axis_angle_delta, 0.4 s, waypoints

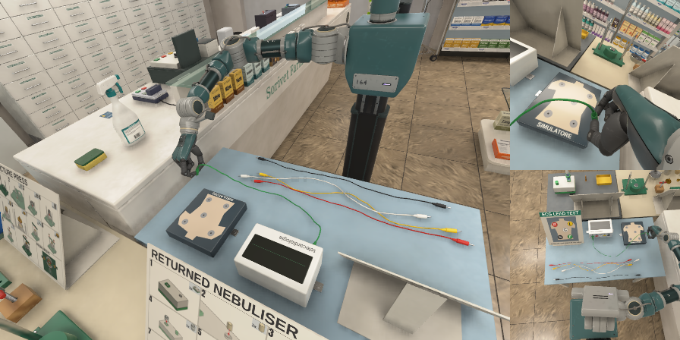R 568 -424 138, 4 26 -96, 100 -3 3, 1, tips 17 36 106, 18 59 107, 6 45 62, -10 43 56, -22 42 51. Base. Camera 965 116 669, -61 -45 -66, -51 85 -12

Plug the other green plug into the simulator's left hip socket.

position: 1.3 2.6 -3.1; rotation: 0.99 0.03 -0.11 18.1; gripper: 0.0; thumb: 0.1 0.7 -0.3; index: 0.1 -0.7 -0.3; middle: 0.0 0.0 0.0; ring: 0.0 0.0 0.0; little: 0.1 0.0 0.0
base: 0.0 0.0 0.0
